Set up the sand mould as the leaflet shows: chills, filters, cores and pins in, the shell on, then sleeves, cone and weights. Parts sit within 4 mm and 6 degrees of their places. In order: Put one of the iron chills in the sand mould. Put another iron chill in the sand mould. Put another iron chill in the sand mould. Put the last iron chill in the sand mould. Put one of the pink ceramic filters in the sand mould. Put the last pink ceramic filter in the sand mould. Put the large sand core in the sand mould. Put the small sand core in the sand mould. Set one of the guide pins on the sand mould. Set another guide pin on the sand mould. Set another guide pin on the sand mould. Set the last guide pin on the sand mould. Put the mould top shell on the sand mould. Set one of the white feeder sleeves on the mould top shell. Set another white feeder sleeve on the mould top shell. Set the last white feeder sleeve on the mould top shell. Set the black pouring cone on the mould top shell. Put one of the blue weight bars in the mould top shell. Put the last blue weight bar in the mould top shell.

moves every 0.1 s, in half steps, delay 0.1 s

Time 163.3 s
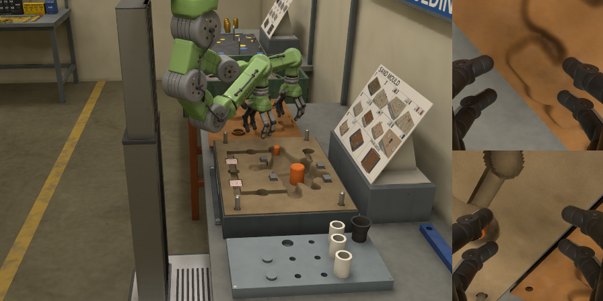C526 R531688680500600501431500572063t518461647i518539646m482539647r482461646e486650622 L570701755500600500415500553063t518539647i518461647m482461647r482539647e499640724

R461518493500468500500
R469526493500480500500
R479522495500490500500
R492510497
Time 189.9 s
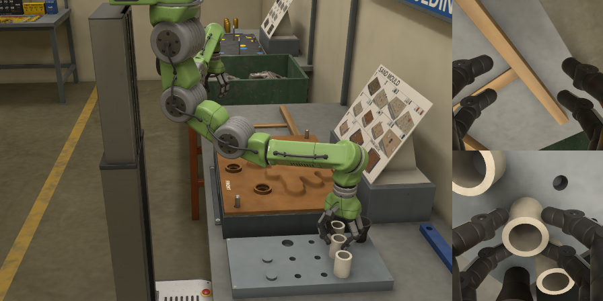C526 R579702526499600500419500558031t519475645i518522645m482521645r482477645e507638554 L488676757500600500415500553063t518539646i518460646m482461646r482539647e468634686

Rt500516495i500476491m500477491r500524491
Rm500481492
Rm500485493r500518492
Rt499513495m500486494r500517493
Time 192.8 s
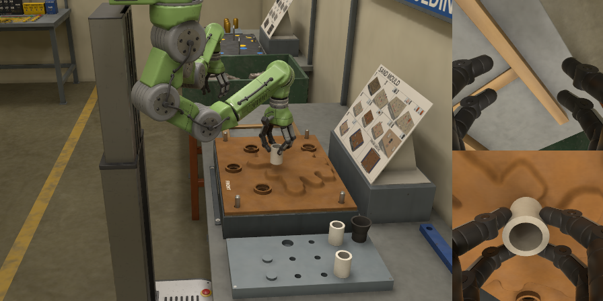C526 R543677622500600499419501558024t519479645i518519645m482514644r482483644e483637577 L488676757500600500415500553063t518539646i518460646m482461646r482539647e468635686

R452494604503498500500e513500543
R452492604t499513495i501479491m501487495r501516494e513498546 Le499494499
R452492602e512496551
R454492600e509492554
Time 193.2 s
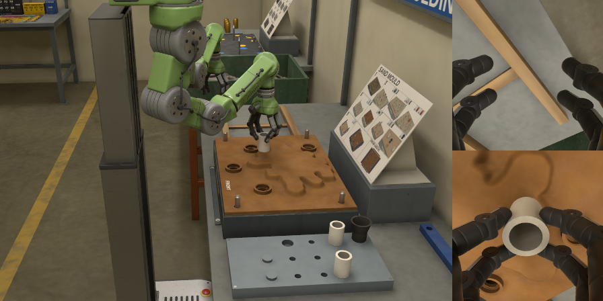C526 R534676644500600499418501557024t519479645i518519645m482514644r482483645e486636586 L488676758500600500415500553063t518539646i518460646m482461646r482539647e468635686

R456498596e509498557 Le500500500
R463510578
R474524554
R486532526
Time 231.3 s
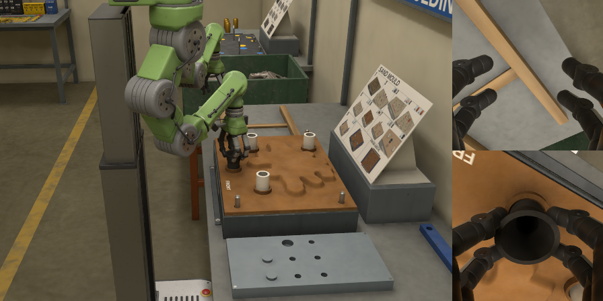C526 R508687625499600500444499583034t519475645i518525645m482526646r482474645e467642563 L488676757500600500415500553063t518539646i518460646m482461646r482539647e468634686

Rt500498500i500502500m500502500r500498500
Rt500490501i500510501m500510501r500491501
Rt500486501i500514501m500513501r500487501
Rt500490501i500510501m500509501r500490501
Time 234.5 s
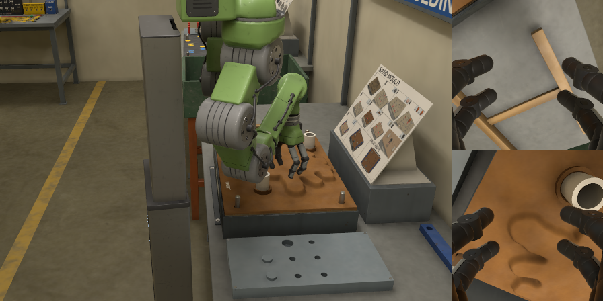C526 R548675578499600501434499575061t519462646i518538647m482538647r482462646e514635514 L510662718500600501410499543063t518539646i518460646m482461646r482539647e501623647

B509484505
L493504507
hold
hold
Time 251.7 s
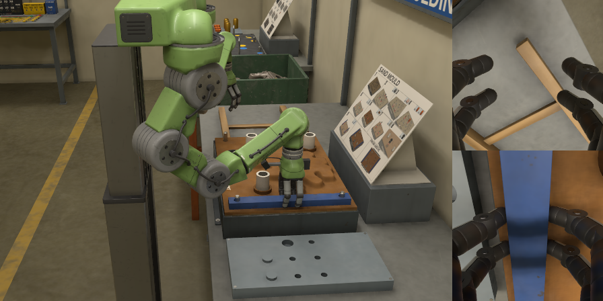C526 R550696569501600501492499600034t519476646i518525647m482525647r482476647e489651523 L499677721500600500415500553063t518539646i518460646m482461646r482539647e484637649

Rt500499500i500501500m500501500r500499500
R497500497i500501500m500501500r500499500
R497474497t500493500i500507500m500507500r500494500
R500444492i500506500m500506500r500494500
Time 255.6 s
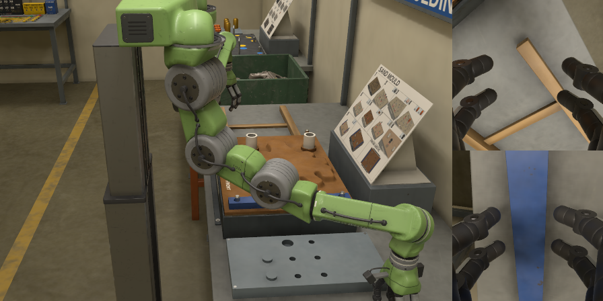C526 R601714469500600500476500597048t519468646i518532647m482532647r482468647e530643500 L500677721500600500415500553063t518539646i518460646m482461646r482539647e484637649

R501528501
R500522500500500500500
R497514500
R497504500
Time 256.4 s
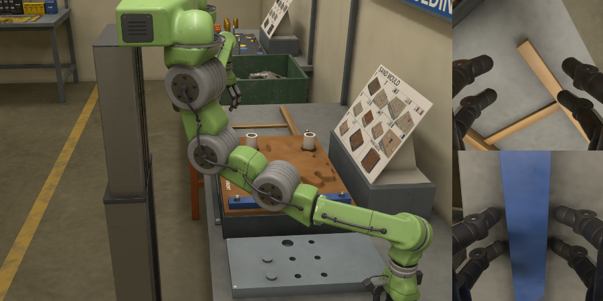C526 R601719470500600500475500597048t519468646i518532647m482532647r482468647e531645500 L500677721500600500415500553063t518539646i518460646m482461646r482539647e484637649

Rt500511500i500488500m500488500r500512500
Rt500508500i500493500m500493500r500507500
Rt500508498i500486496m500486496r500513496
Rt500521491i500468485m500467485r500532485
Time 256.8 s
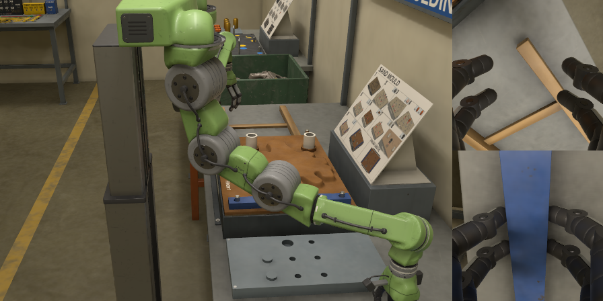C526 R601719470500600500475500597033t519476647i518525647m482525647r482476647e531644500 L500677721500600500415500553063t518539646i518460646m482461646r482539647e484637649

Rt500533483i500453471m500453471r500547471
Rt500534481i500452469m500452469r500548469
hold
Rr500547470
Rt499533482
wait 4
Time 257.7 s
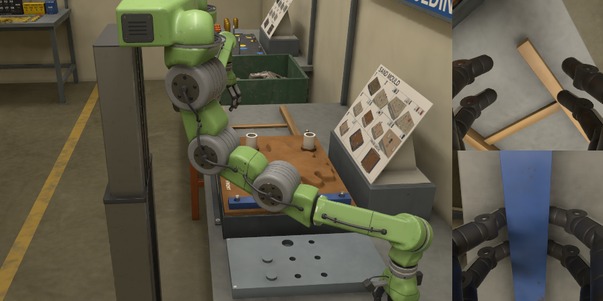C526 R601720470500600500476500597029t518478645i518523646m482523646r482478646e531645500 L500677721500600500415500553063t518539646i518460646m482461646r482539647e484637649

R499494501
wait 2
R499470501
R499444501
R504422499
R504402499
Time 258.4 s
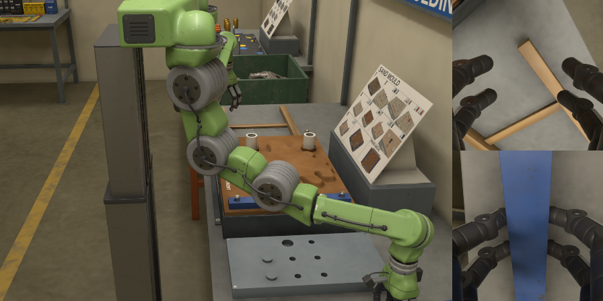C526 R601714470499600500476500597029t518478645i518523646m482523646r482478646e530643500 L500676720500600501415499553063t518539646i518460646m482461646r482539647e484637649

R500412500
R501432499e506476497
R501460499e507484496
Re506490497
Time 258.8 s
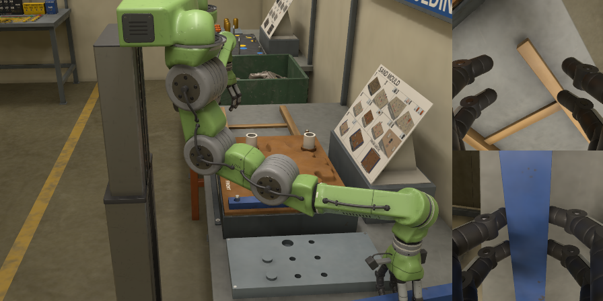C526 R601704470499600500475500597029t518478645i518523646m482523646r482478646e530640500 L500676721500600500415500553063t518539646i518460646m482461646r482539647e484637649

hold
hold
B500501500
B498507500
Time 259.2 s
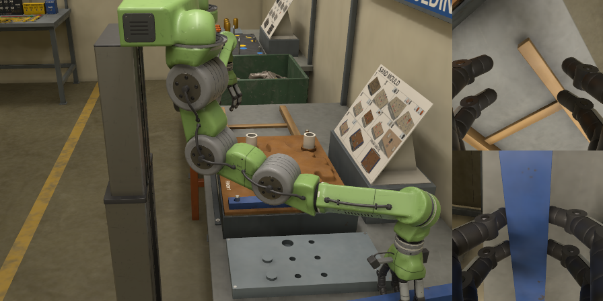C526 R601703469499600500475500597029t518478645i518523646m482523646r482478646e530640500 L500676720500600501415499553063t518539646i518460646m482461646r482539647e484636649

B495519500
R496482507 B491532500
B488543500
R494478517 B486551500
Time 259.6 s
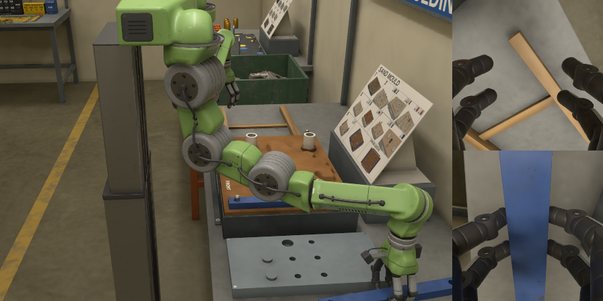C526 R599704477499600500476499597029t518478645i518523646m482523646r482478646e528640507 L497676728500600501415499553063t518539646i518460646m482461646r482539647e481637656

B485556500
B485556500
B486552500
B489543500
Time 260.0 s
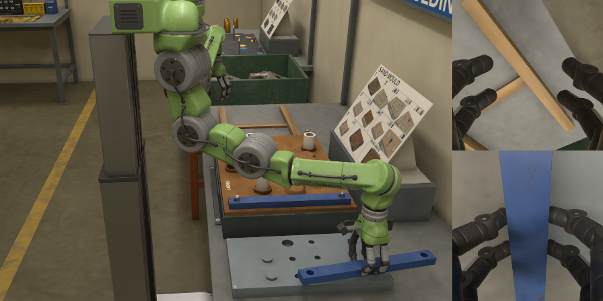C526 R590703502499600499475500597029t518478645i518523646m482523646r482478646e520640529 L488677753500600500415500553063t518539646i518460646m482461646r482539647e473637678

B492533500
B495521500
hold
R499488493
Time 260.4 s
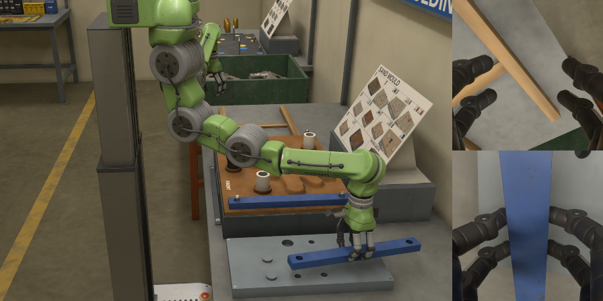C526 R586703514499600499475500597029t518478645i518523646m482523646r482478646e515640544 L485677765500600500415500553063t518539646i518460646m482461646r482539647e468636692

hold
hold
hold
hold
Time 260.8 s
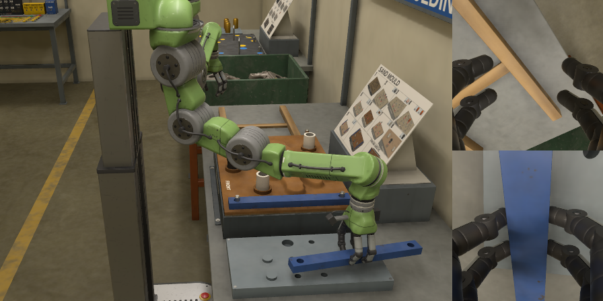C526 R586704512499600500476500597029t518478645i518523646m482523646r482478646e515640543 L485676763500600501415499553063t518539646i518460646m482461646r482539647e469636692

R496480507500500497500
hold
R497486500
hold
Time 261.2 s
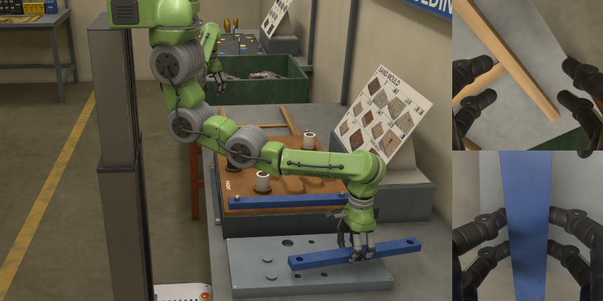C526 R586703513500600500475500597029t518478645i518523646m482523646r482478646e515640544 L485677764500600500415500553063t518539646i518460646m482461646r482539647e468637692

R497484500
R496462501
R496430504
R494404511
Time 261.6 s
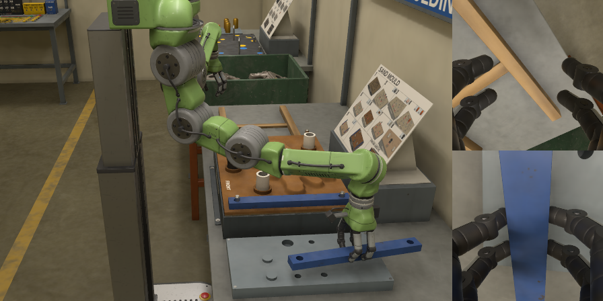C526 R586699513500600500476500597029t518478645i518523646m482523646r482478646e515638544 L485676764500600501415499553063t518539646i518460646m482461646r482539647e468637692

R488394519
R474410546
R458440578
R448468600501502501500
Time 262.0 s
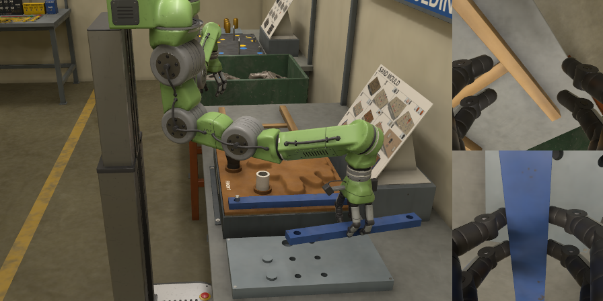C526 R583684519501600500476501597029t518478645i518523646m482523646r482478646e512634546 L485676764500600501415499553063t518539646i518460646m482461646r482539647e468637692

R447474604
R447474604503504500500
R448478603
R450480601503504500500
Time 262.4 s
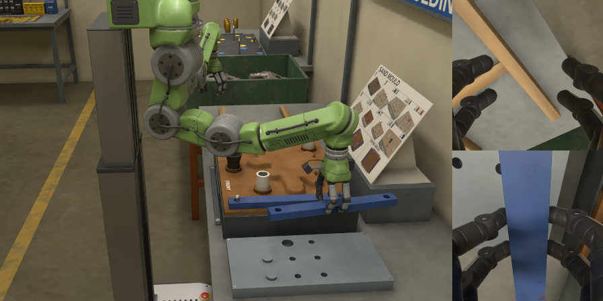C526 R571681543501600500478500598029t518478645i518523646m482523646r482478646e497638557 L485677764500600500415500553063t518539646i518460646m482461646r482539647e468637692

R450478601
R451478603500502500500
R452478604501502501500
R454478606503504500500
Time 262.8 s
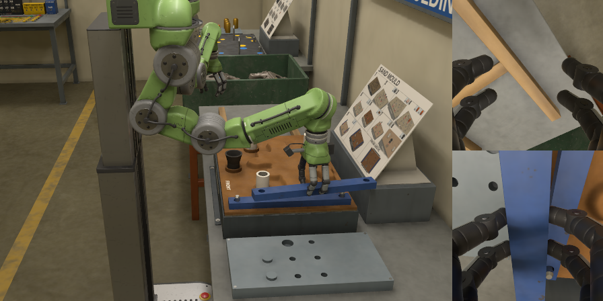C526 R562679564500600499480501598029t518478645i518523646m482523646r482478646e488639563 L485677764500600500415500553063t518539646i518460646m482461646r482539647e468637692

R457478606503504500500
R458480605
R461478605503504500500
R464478605
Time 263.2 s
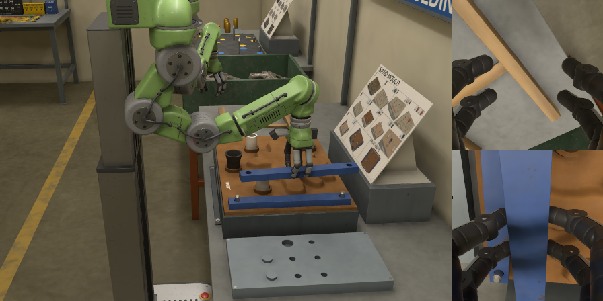C526 R555677583500600499482501598029t518478645i518523646m482523646r482478646e484639566 L485677764500600500415500553063t518539646i518460646m482461646r482539647e469637692

R465478606501504499500
R465478606
R468478606503502500500
R471478606503502500500
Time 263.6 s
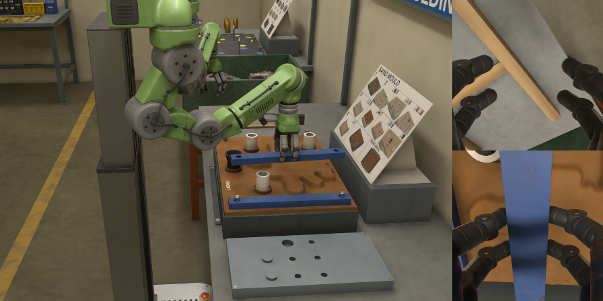C526 R549675605501600499484501599029t518478645i518523646m482523646r482478646e484639570 L485677764500600500415500553063t518539646i518460646m482461646r482539647e469637692

R474476607503504500500e524488543
R475476608e524482549
R478476608501504499500e525478553
R481476608e525472559
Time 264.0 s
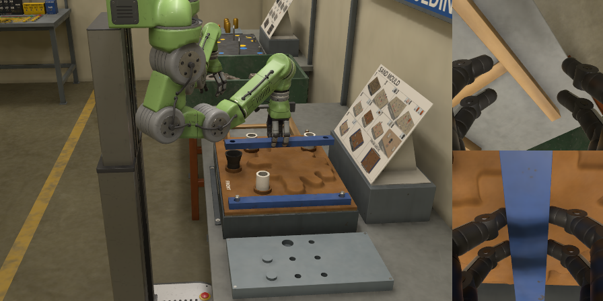C526 R544673628500600499487501599029t518478645i518523646m482523646r482478646e489638579 L485677764500600500415500553063t518539646i518460646m482461646r482539647e469637692

R483476608504502499500
R483476608504502499500
R485476607503504497500
R486474608503504497500
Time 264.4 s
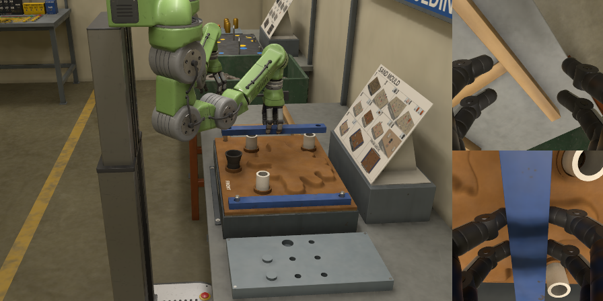C526 R541671651500600499489501599029t518478645i518523646m482523646r482478646e495634593 L485677765500600500415500553063t518539646i518460646m482461646r482539647e468636692

R488474607
R488474607504502499500
R489476609
R491490596503502497500
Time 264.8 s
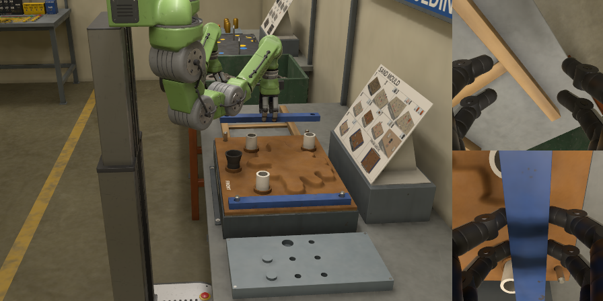C526 R539669677499600499491501600029t518478645i518523646m482523646r482478646e501629615 L485677765500600500415500553063t518539646i518460646m482461646r482539647e468636692

R492512576
R494536544
R497548517
R499544499
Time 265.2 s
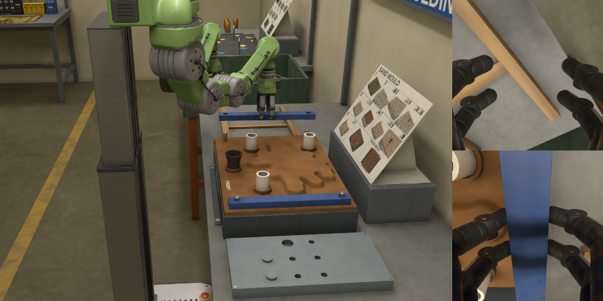C526 R539676689500600498492502600029t518478645i518523646m482523646r482478646e502629622 L485677765500600500415500553063t518539646i518460646m482461646r482539647e468636692

R497530494
R499510496
hold
hold
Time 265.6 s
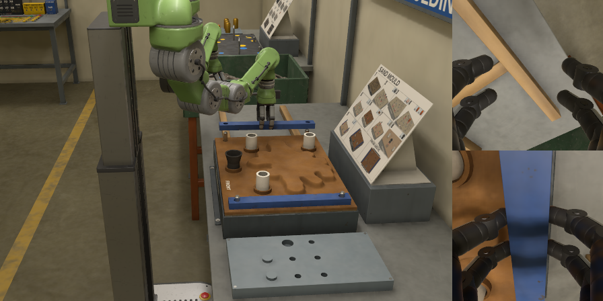C526 R539684688500600499492501600029t518478645i518523646m482523646r482478646e501633621 L485677764500600500415500553063t518539646i518460646m482461646r482539647e468636692

R496484498
hold
hold
hold
R495484494
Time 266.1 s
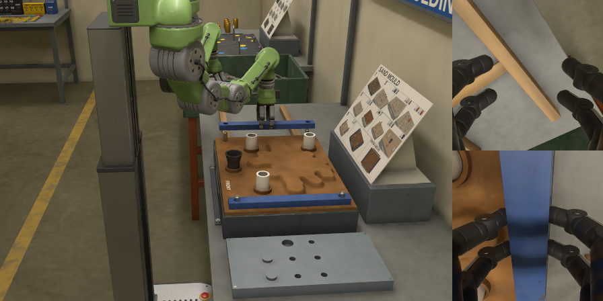C526 R539684689500600499492501600029t518478645i518523646m482523646r482478646e501634621 L485677765500600500415500553063t518539646i518460646m482461646r482539647e468636692

hold
R496486496
hold
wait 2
R499488496503502497500
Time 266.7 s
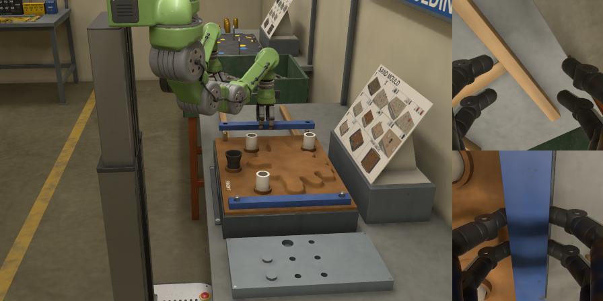C526 R538684688500600499492501600029t518478645i518523646m482523646r482478646e501634621 L485677765500600500415500553063t518539646i518460646m482461646r482539647e468636692

R500490494
R499494496
R497496497
R497498497
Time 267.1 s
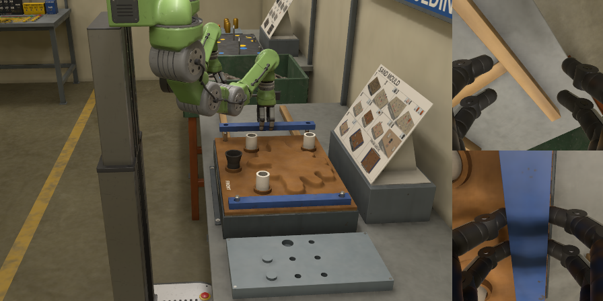C526 R539686688501600500493500600029t518478645i518523646m482523646r482478646e501635620 L485677765500600500415500553063t518539646i518460646m482461646r482539647e468636692

R497498497
R497496497
R497496497
R497496497
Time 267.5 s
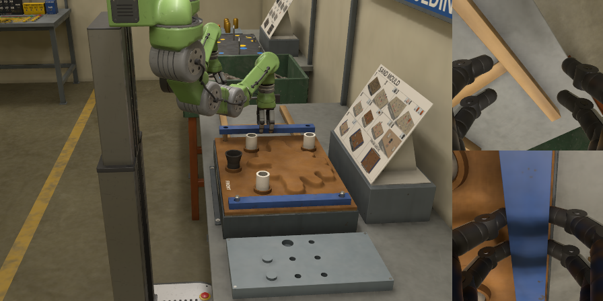C526 R539688688501600500493500600029t518478645i518523646m482523646r482478646e501636620 L485677765500600500415500553063t518539646i518460646m482461646r482539647e468636692

R497496497
R497496497
R497496497
R497496497
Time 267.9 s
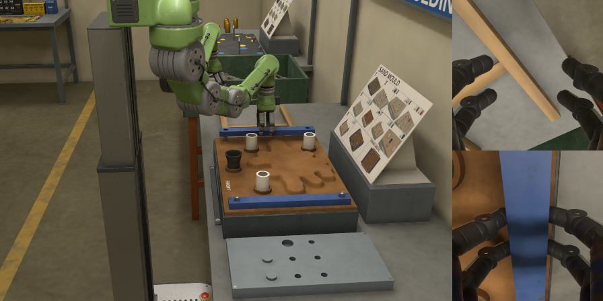C526 R539691688501600500493500600029t518478645i518523646m482523646r482478646e501637620 L485677765500600500415500553063t518539646i518460646m482461646r482539647e468636692

R496496498
R497498497
R497498497
R497498497
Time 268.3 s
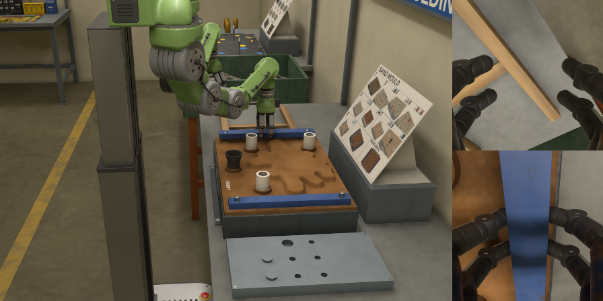C526 R539693688501600500493500600029t518478645i518523646m482523646r482478646e501637620 L485677765500600500415500553063t518539646i518460646m482461646r482539647e468636692

R497496497
R497496497
R497496497
R497492497
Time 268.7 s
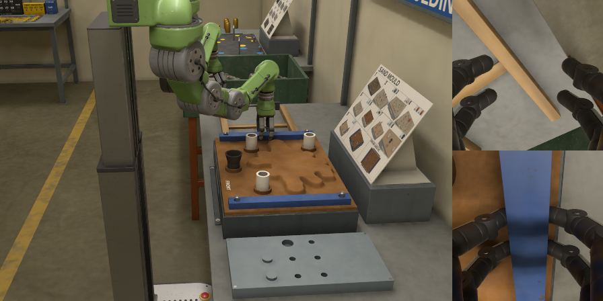C526 R539696688501600500493500600029t518478645i518523646m482523646r482478646e501638619 L485677765500600500415500553063t518539646i518460646m482461646r482539647e468636692

R497488497
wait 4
R497488497
hold
hold
R497502497t500521491i500468485m500467485r500531485
R497504497t500504499i500494499m500494499r500506499
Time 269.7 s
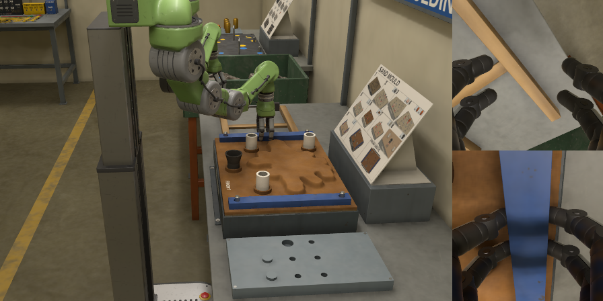C526 R539696688501600501493500600029t518478645i518523646m482523646r482478646e501638619 L485677765500600500415500553063t518539646i518460646m482461646r482539647e468636692

Rt500499500i500501500m500501500r500499500
Rt500499500i500501500m500501500
Rt500499500i500501500m500501500r500499500
Rt500498500i500502500m500502500r500499500
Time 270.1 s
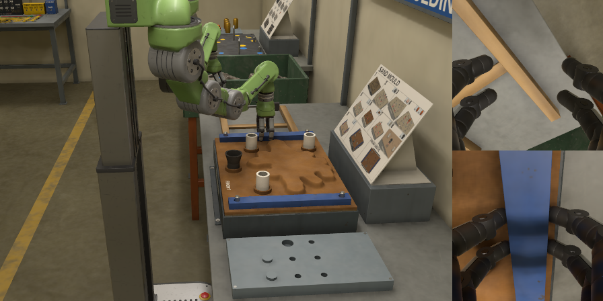C526 R539696688501600501493499600034t518476646i518525646m482526647r482476646e501638620 L484677764500600500415500553063t518539646i518460646m482461646r482539647e469636692

R496498496t500498500r500498500
R496472496499500501500t500491500i500508500m500509499r500490500
R497440494t500489501i500511500m500511500r500487500
R495412491t500491501
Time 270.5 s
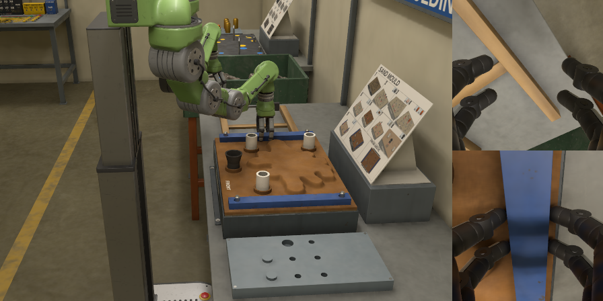C526 R539695688501600500493500600041t518472646i518528646m482529647r482472646e501638620 L485677765500600500415500553063t518539646i518460646m482461646r482539647e469636692

R489400488
R481400485t500498500
R475412479499500501500
R474430478
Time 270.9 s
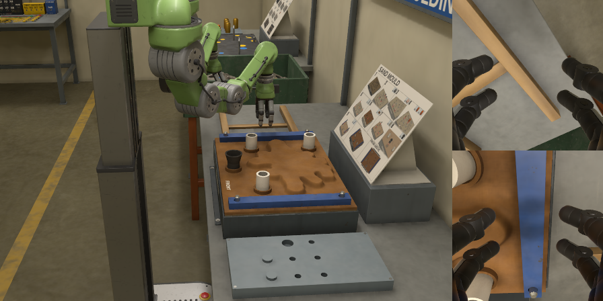C526 R536673686501600501493499600059t518463647i518537646m482538647r482462646e500632619 L484677764500600500415500553063t518539646i518460646m482461646r482539647e469636692

R478446482
R486470488
Re497478500 Le500502503
hold
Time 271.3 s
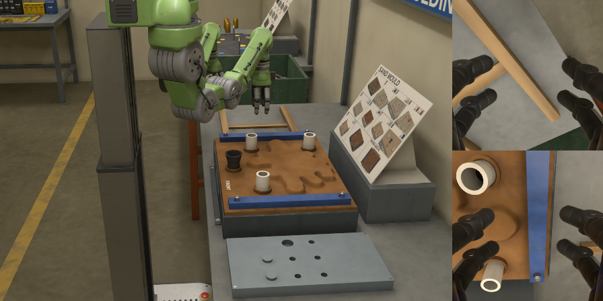C526 R533664683501600501493499600059t518462647i518537646m482538647r482462646e499628618 L484677764500600500415500553063t518539646i518460646m482461646r482539647e469636692

hold
R497500497
hold
hold
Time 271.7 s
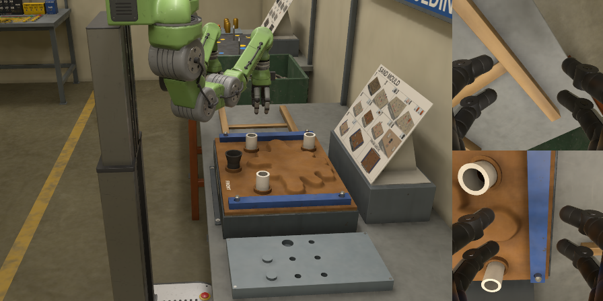C526 R533664683500600500493500600059t518462647i518537646m482538647r482462646e498626618 L485677765500600500415500553063t518539646i518460646m482461646r482539647e469637692

hold
hold
hold
hold
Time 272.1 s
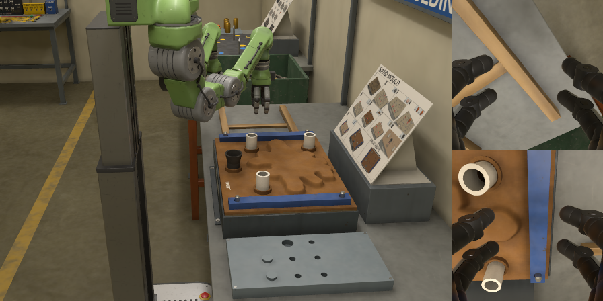C526 R533664683500600500493500600059t518462647i518537646m482538647r482462646e498626618 L484677764500600500415500553063t518539646i518460646m482461646r482539647e469637692

hold
hold
hold
hold
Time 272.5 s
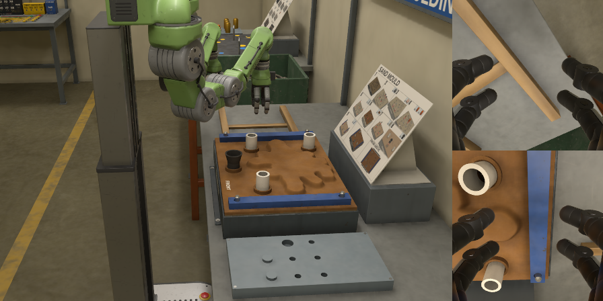C526 R533664683500600500493500600059t518462647i518537646m482538647r482462646e498626618 L484677764500600500415500553063t518539646i518460646m482461646r482539647e469637692

done
